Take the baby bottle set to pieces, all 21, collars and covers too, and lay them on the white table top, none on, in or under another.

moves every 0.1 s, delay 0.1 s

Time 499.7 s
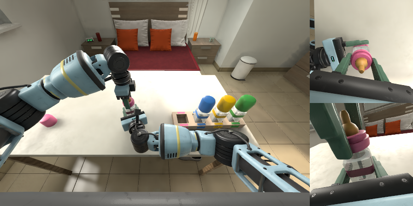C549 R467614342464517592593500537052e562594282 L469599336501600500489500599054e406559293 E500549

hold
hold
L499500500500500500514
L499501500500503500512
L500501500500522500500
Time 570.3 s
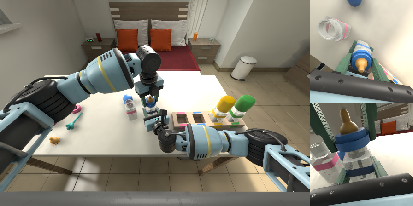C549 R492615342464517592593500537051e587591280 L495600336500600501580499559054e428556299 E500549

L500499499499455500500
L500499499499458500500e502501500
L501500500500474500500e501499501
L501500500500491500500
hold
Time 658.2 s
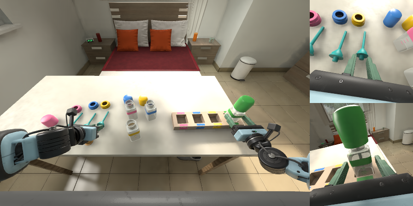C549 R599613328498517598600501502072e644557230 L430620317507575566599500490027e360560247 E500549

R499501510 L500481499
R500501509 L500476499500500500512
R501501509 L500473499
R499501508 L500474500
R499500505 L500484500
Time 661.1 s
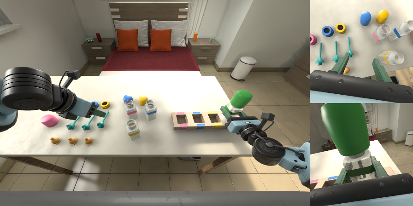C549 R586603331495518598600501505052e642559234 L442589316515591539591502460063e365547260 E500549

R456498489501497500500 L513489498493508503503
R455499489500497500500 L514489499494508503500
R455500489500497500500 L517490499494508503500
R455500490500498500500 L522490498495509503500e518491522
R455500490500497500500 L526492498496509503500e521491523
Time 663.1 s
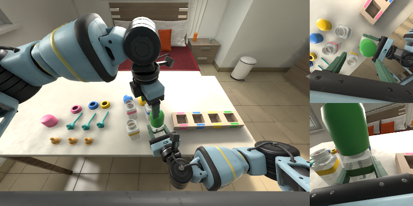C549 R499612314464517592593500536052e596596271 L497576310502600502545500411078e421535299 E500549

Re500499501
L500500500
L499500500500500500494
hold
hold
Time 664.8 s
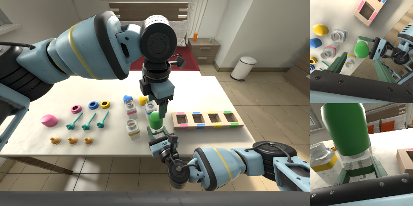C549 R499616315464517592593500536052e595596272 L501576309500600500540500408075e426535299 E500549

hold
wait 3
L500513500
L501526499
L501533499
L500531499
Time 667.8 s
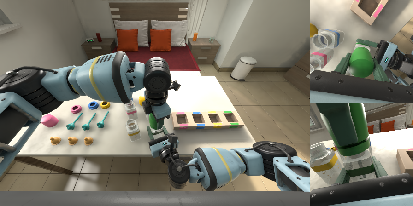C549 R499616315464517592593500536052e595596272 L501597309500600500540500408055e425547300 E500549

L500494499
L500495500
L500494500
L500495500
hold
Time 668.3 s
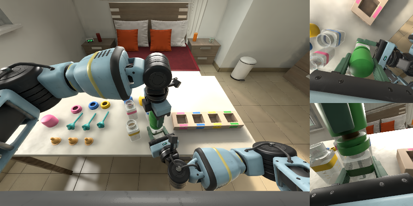C549 R499616315464517592593500536052e595597272 L501594309500600500540500408055e425544300 E500549

hold
hold
L500486500500503500500
L499472500500507500500
L491470502501509500500
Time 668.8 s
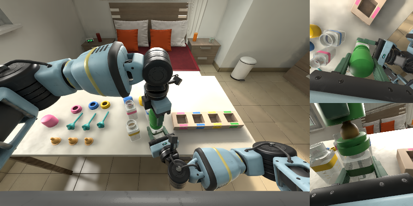C549 R499616315464517592593500536052e595597271 L501589309500600500537500407055e425543300 E500549

L480477505500510500500
L466488509500511500500
L455498512500511500500
L451503512500511500500e457503487
L451503512500511500500e459501485
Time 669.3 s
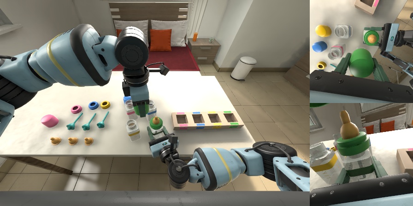C549 R499616315464517592593500536052e595596272 L485582313500600500518500402055e413540297 E500549

L451502512500512501500
L451502512500512501500
L452501512500511500500
L453503512500511500500
L453505512500511501500
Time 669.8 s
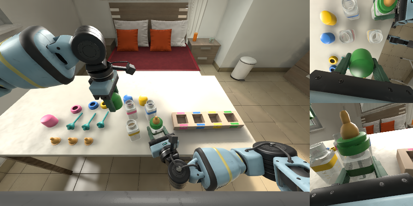C549 R499616315464517592593500536052e595596272 L459582320501600500496500400055e392541288 E500549

L452506512500512501500e473502479
L451507513500512500500e475501478
L452508513500512500500e477503479
L453510513500512500500e481504481
L454512512500512501500e483505482
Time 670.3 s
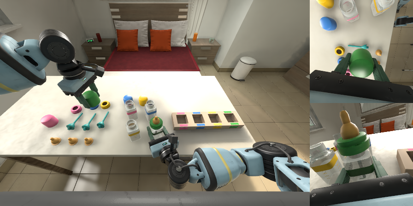C549 R499615315464517592593501536052e595596271 L433586327500600500474500403055e378542276 E500549

L454511514501512500500e486503483
L454515513500512500500e488505485
L454514513500512500500
L454515513500512501500
L454513514501512501500
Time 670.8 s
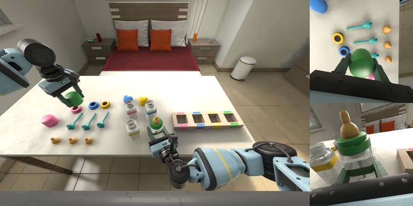C549 R499616315464517592593501536052e595597272 L408594334500600499453500412055e370546268 E500549

L454513513501512500500
L453512513501512500500
L453513512500512500500
L454513513500512501500e502500503
L454514514501512501500
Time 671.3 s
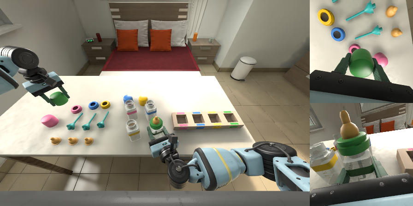C549 R499616315464517592593500536052e595596272 L382601341501600499435500424055e369548266 E500549

L457517514501512501500
L462522511500511500500
L475526508500507500500
L488531505
L496533503
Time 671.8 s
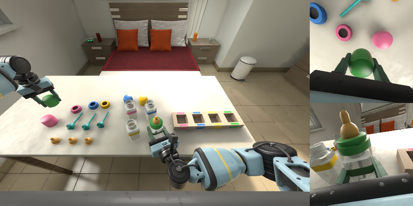C549 R499616315464517592593500536052e595596271 L364612347501600499423500437055e373551270 E500549

L499533501
L501527500
L501518500
L500509500
L500503500
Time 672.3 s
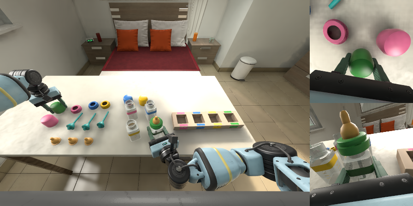C549 R499616315464517592593500536052e595596272 L363626347500600500423500437055e376558272 E500549

hold
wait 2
L500501500
L500502500
L500503500
L500503500
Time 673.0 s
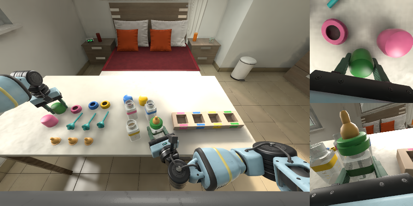C549 R499616315464517592593500536052e595596271 L363627347500600500423500437055e376558273 E500549

L500503500
L500503499
L500503499
L500500500
hold
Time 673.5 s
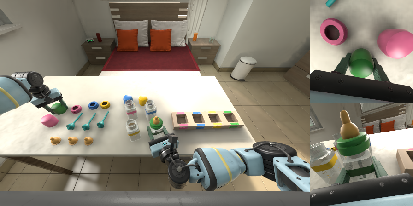C549 R499616315464517592593500536052e595596272 L363628348500600500423500437055e376559273 E500549

L500500500
hold
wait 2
L500500500500500500515
hold
hold
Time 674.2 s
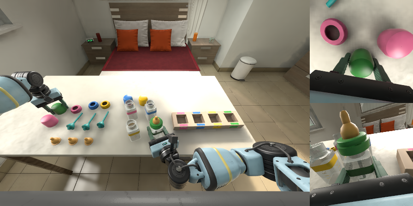C549 R499616315464517592593500536052e595596272 L363628347500600500423500437066e376559273 E500549

hold
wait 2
L500484499
L501467499
L503459499
L507462498500501500500
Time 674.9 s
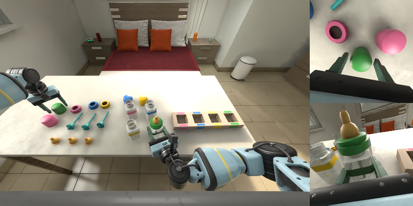C549 R499616315464517592593500536052e595596271 L363621347500600500423500437070e374556271 E500549

L520469495500505500500
L533476491500509500500
L541481489500511500500e491492490
L544484488500511500500e494492493
L545487488500511500500
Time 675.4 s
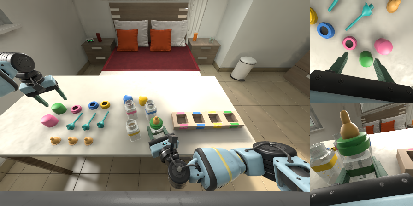C549 R499616315464517592593500536052e595596272 L376605344500600501416500446070e369550266 E500549

L545487489500511499500
L545488488499510499500
L545487488499510500500
L545487488499511500500
L545486488500511499500e506495509
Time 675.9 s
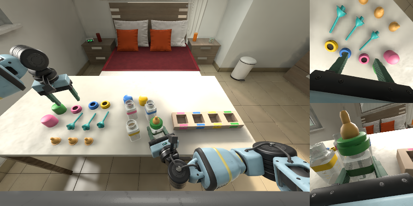C549 R499616315464517592593500536052e595596272 L400598337499600501407499463070e369549266 E500549

L545486488500511499500e508494511
L545487488499511500500e510495513
L544487488499511500500
L545488487500510500500
L545489487500510499500
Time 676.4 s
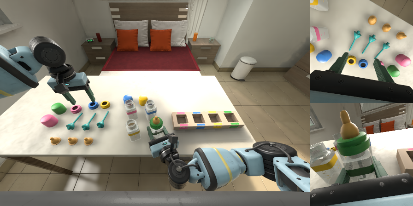C549 R499616315464517592593501536052e595596271 L424590330499600500401499483070e374546273 E500549

L546490488500511499500
L546492489500512500500
L547494489499513500500e525495521
L547495488499513500500e527495521
L546497487500513500500e528497520
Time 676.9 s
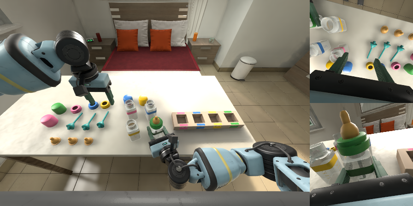C549 R499616315464517592593500536052e595596272 L449586323500600500400500505070e385545283 E500549

L546499486500513500500e529499519
L546498487500513499500e532498518
L546499487500513499500e534499517
L546500487500513500500e536499516
L547500488500513500500e539499515
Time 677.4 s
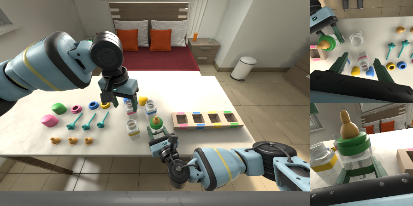C549 R499616315464517592593500536052e595597272 L474585316500600500404500529070e402544293 E500549

L547500488500513500500e540498513
L545502488500514500500
L541506489500513500500
L527514493500509499500
L511522497500506499500
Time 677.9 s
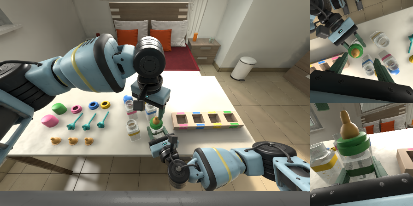C549 R499616315464517592593501536052e595597272 L498586309499600500415499552070e423544300 E500549

L502526499500504499500
L500526499500503500500
L500516500
hold
hold
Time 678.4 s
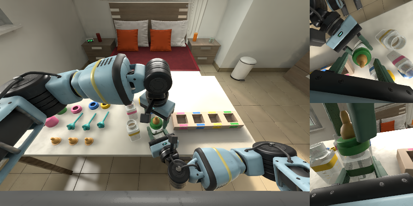C549 R499616315464517592593500536052e595597272 L502598308499600500419500558070e426550300 E500549

hold
L499505501
L500510502
L500512502
L500511501500500499500
hold
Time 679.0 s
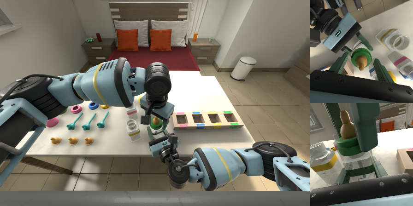C549 R499616315464517592593500536052e595597272 L501601309499600500419499558070e425552299 E500549

L500502500
hold
L500501500500499500474
hold
hold
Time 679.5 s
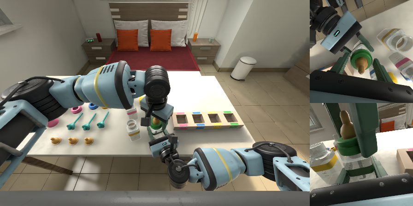C549 R499616315464517592593500536052e595597272 L501603309500600500418500557059e425554299 E500549

hold
hold
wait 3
L500499500500482500500e500497501
L500499500500463500500
L500499500500456500500
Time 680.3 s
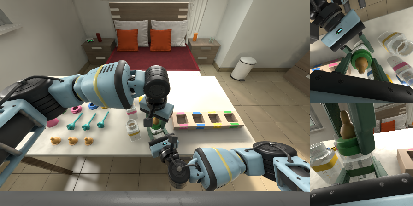C549 R499616315464517592593500537052e595596271 L501602309500600500409500542054e425553299 E500549

L500500500500456500500
L500500500499456500500
L500500500499455500500e501501500
L500500500500455500500
L500500500500456500500
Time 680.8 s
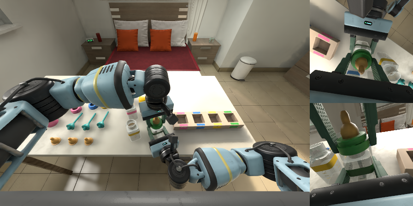C549 R499616315464517592593501536052e595596271 L501602309500600500408500460054e425554299 E500549

L500500500500456500500
L500500500499455500500
L500500500500455500500
L501500500500456500500e501502500
L501500500500456500500e501501500
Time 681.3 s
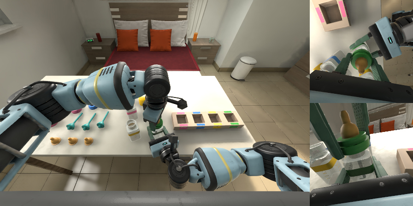C549 R499616315464517592593501536052e595596271 L501602309500600500467500406054e425557299 E500549

L501500500500455500500
L500500500500455500500
L500500501500456499500
L500500501500456499500
L500500501500455500500e501503499
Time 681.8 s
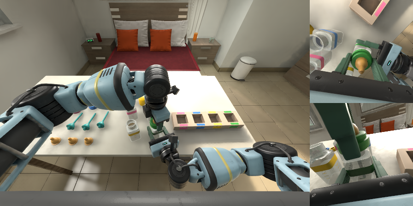C549 R499616315464517592593501536052e595596272 L501602309500600500548500412054e426559298 E500549

L501500501500455500500e499492501
L501500501500455500500e499489502
L500500501500456500500e499496501
L500500501500456500500
L500500501500455500500
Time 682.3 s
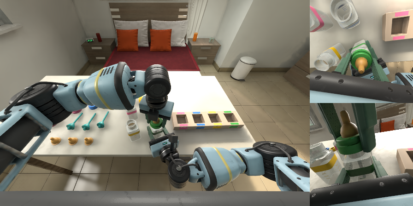C549 R499616315464517592593501536052e595596272 L501602309500600500597500476054e426557299 E500549

L500500501500455500500
L500500501500456500500
L500500501501455500500e498495501
L499500501501455500500e497488502
L499500501500456500500e498494501
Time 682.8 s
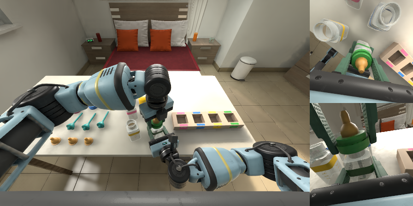C549 R499616315464517592593501536052e595596272 L502602309500600500583500556054e426559298 E500549

L499500501500456500500e500501499
L500500501500458500500e501504499
L500500501500473500500
hold
hold
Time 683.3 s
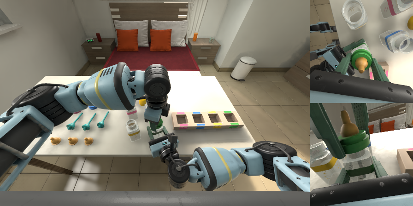C549 R499616315464517592593501536052e595596272 L502602309500600500532500595054e426559298 E500549

hold
L499500501501500500514
L499500501501500500512
hold
hold
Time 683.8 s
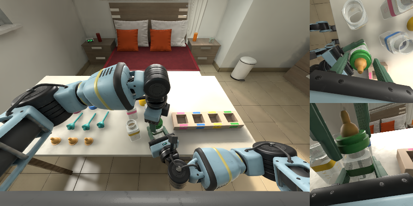C549 R499616315464517592593500536052e595596272 L501602309500600500531499595066e426559298 E500549

L500501499500512500500
L500501499500532500500
L500500500500547501500
L500499500500551501500e500492502
L501500500500551500500e499492501
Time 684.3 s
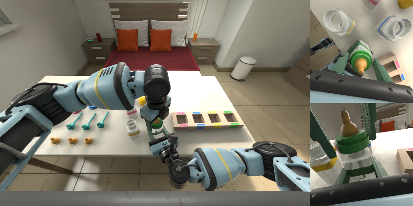C549 R499616315464517592593500536052e595596271 L501602309500600500574500568066e426558298 E500549

L500500500500551500500e499494501
L500500500500551500500e499495500
L500500500500552500500e499496500
L500499500500552500500e499495501
L499501500500551500500e499497501
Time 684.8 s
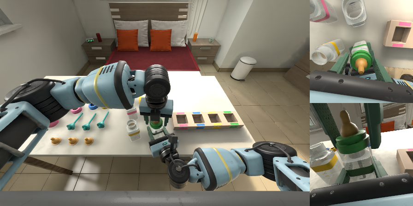C549 R499616315464517592593500536052e595596272 L501602309501600501598500478066e425555299 E500549

L500500500500551500500e500496500
L500499500500551500500e500495500
L500500500500551500500
L499501500500551501500
L500500500500551500500
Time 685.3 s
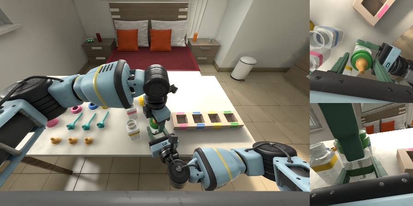C549 R499616315464517592593501536052e595597272 L501602309501600500538500408066e425553299 E500549

L500500500500552500500
L500500501501552500500e500494501
L500500500501551500500e500493501
L500500500500551500500e500496500
L500500500500551500500e500497500
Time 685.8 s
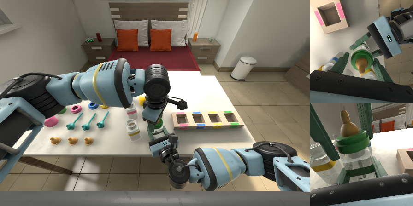C549 R499616315464517592593500536052e595597272 L501602309500600500446500416066e425551299 E500549

L500500500500551500500
L500500500500551500500
L500499501500552500500
L500500500500552500500
L500500500501551500500e499495500
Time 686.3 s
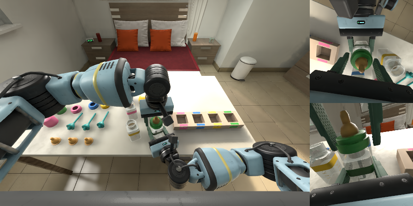C549 R499616315464517592593500536052e595596272 L501602309500600500400500496066e425550299 E500549

L500500500501551500500e499494500
L500500500500540500500
L500501499499519500500
L500500500500505500500
hold
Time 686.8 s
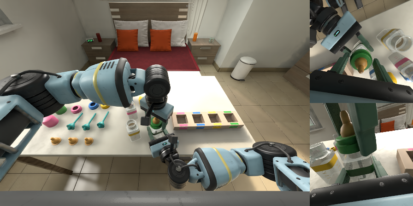C549 R499616315464517592593500536052e595597272 L501602309500600500418500558066e425549300 E500549

L500500500500500500478
hold
hold
hold
hold
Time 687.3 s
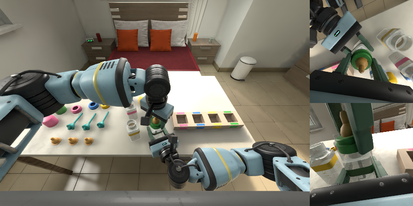C549 R499616315464517592593500536052e595597272 L501602309500600500419500558052e425549300 E500549

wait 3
L499499500500481500500
L499499500500463500500
L500499500500456500500
L500499500500455500500e501499501
L500499500500455500500e501498501
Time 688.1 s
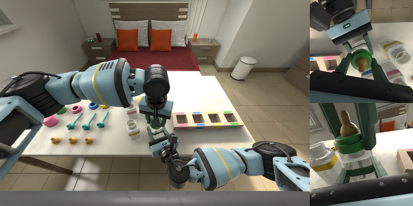C549 R499616315464517592593500536052e595596272 L501602309501600500402501518052e425550299 E500549

L500498500500456500500e501500500
L500498500500456500500e501501500
L500499500500455500500e501501500
L500499500500455500500e501502500
L500498500500456500500e501501500
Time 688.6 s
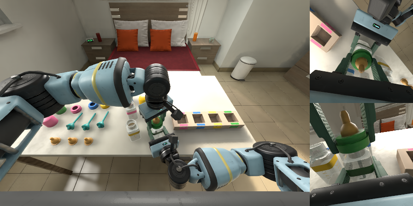C549 R499615315464517592593501536052e595596271 L501601309500600500421500439052e425550299 E500549

L500499500499456500500e501502500
L500499500500455500500e501502500
L501499500500455500500e501501500
L501499500500455500500
L501499500500455500500
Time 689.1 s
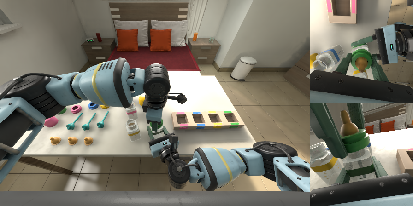C549 R499616315464517592593501536052e595596271 L501601309500600500492500400052e425551299 E500549

L500499500500456500500
L500499501500456500500
L500499501500455500500e500500500
L500498501500455500500
L500498501500456500500
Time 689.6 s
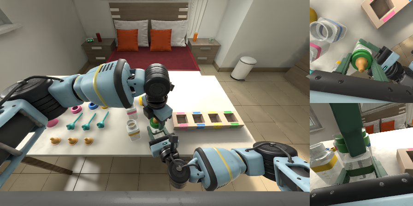C549 R499616315464517592593501536052e595596271 L501601309500600500568500427052e425553299 E500549

L500499501500456500500
L500499501500455500500
L500499501500455500500e500501500
L500499501500455500500
L500499501500455500500
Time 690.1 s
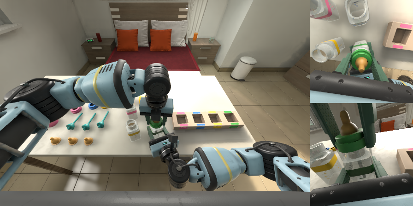C549 R499616315464518592593501536052e595596272 L501601309500600500600500501052e425555299 E500549

L500499501500456500500
L499499501500456500500e500501500
L499499501500455500500
L499499501500455500500
L500500501500459500500
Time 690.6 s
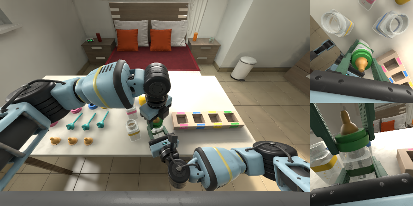C549 R499616315464518592593500536052e595596272 L502601309501600500566500575052e425556299 E500549

L500500501500474501500
hold
hold
L499500500501500500500
hold
